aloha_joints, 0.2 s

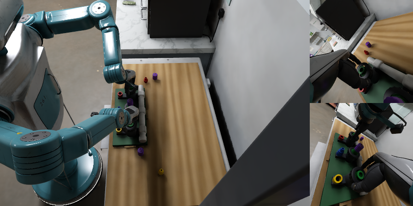R joints 132 32 -140 115 -94 17 -152, 479 -98 95, 0 0 -100, 58 81 0, 33, tips 15 14 124, 15 78 125, 6 45 63. L joints 108 11 -107 98 82 -107 155, 477 101 96, 0 -1 -100, -32 -95 1, 31, tips 15 -18 124, 16 -83 127, 6 -45 63. Torso joints 277. Base. Camera 526 -589 900, 6 60 -80, 100 -6 3
[1.885, 0.195, -1.874, 1.702, 1.434, -1.867, 2.704, 0.32, 0.015, -0.018, 0.124, 0.016, -0.083, 0.127, 0.006, -0.045, 0.063, 2.297, 0.557, -2.439, 2.000, -1.640, 0.303, -2.651, 0.34, 0.015, 0.014, 0.124, 0.015, 0.078, 0.125, 0.006, 0.045, 0.063, 0.277, 0.000, 0.000, 0.000]

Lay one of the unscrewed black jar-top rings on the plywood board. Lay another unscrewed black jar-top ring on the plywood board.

[1.942, 0.195, -1.900, 1.711, 1.480, -1.846, 2.694, 0.16, 0.017, -0.033, 0.122, 0.016, -0.078, 0.127, 0.006, -0.045, 0.063, 2.289, 0.586, -2.393, 2.002, -1.604, 0.352, -2.696, 0.18, 0.017, 0.030, 0.122, 0.017, 0.062, 0.123, 0.006, 0.045, 0.063, 0.278, 0.000, 0.000, 0.000]
